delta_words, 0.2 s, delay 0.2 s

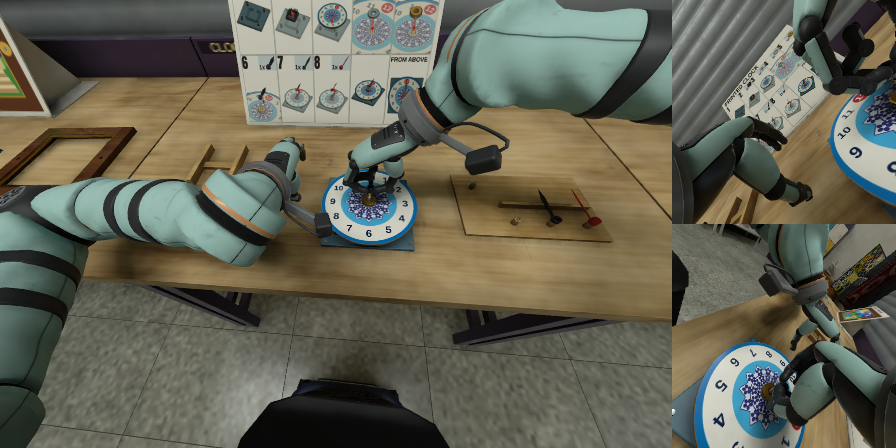R 41 272 233, 0 100 0, -100 0 9, 2, tips 15 28 91, 15 47 92, 5 37 56. L -77 282 283, 3 89 45, -5 45 -89, 60, tips 13 -3 104, 18 -75 105, 4 -75 105. Base. Camera 328, -3 84 54, 100 4 0

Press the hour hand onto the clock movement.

R down 2 tipaway 0 close 2t500502499i501498498m500500500 L right 0 open 1t500500500i501500500m500501500 B500500500
